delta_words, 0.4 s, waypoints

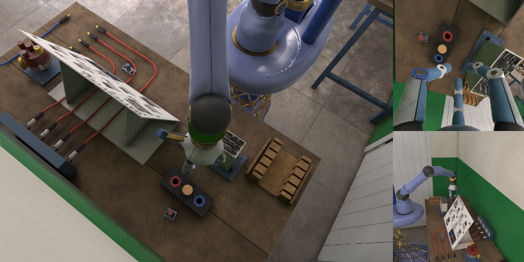R 54 659 220, 1 100 1, 65 -1 76, 32, tips 0 -24 146, 20 12 147, -21 12 147. Base. Camera 1629, 6 91 41, 100 -7 0

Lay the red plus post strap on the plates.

R left 65 down 80 near 106 cw 5 tipleft 1 open 1t500500501i499500500m500500500 B500500500
